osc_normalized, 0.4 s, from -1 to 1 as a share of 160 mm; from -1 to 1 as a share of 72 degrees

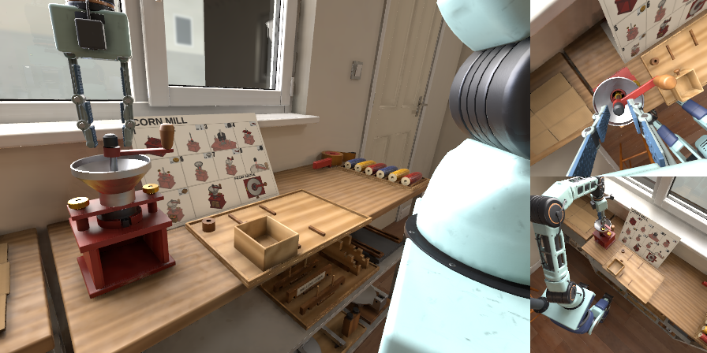R 567 66 267, 0 0 -100, -57 -82 0, 41. Base. Camera 101 312 358, 49 -81 -32, -84 -53 5

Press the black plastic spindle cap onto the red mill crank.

[-0.001, 0.000, 0.025, 0.000, 0.000, 0.000, 0.42, 0.000, 0.000, 0.000]
